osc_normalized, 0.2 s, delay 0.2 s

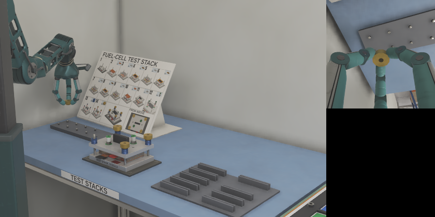R 518 -129 106, 0 0 -100, -100 -9 0, 23, tips 0 -19 153, 17 10 152, -17 10 153. Base. Camera -1459 -526 641, 96 1 -27, 2 -100 0

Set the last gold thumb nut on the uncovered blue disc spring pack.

[-0.276, -0.117, 0.002, -0.005, 0.006, 0.022, 0.89, 0.000, 0.000, 0.000, 0.000, 0.000, 0.000, 0.000, 0.000, 0.000, 0.000, 0.000, 0.000]
